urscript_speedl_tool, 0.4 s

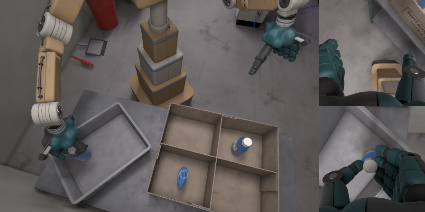R -404 797 182, -12 97 -21, -96 -6 28, 26, tips 0 -33 180, 43 19 183, 14 19 183, -14 19 183, -43 19 183. L 484 675 546, 13 97 -23, -87 0 -50, 156, tips 0 97 180, 43 -93 183, 14 -93 183, -14 -93 183, -43 -93 183. Camera 953, -2 90 43, 100 2 0

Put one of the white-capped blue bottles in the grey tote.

speedl(in_tool([0.000, 0.000, 0.000, 0.00, 0.00, 0.00]), a=5) # right
rq_move(191) # right
set_thumb([0.000, -0.049, 0.008]) # right
set_index([0.000, 0.037, 0.003]) # right
set_middle([0.000, 0.044, 0.008]) # right
set_ring([0.000, 0.038, 0.003]) # right
set_little([0.000, 0.037, 0.003]) # right
speedl(in_tool([0.000, 0.000, 0.000, 0.00, 0.00, 0.00]), a=5) # left
rq_move(0) # left
set_thumb([0.000, 0.000, 0.000]) # left
set_index([0.000, 0.000, 0.000]) # left
set_middle([0.000, 0.000, 0.000]) # left
set_ring([0.000, 0.000, 0.000]) # left
set_little([0.000, 0.000, 0.000]) # left
